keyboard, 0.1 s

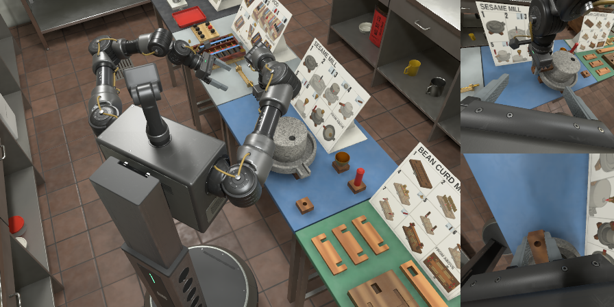R 63 1227 1261, 1 100 -2, 92 0 38, 29. L -98 1070 1278, 81 57 -9, -11 0 -99, 110. Base. Camera 1370, -6 77 64, 100 8 0

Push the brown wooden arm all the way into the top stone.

R> d1 s2 x29
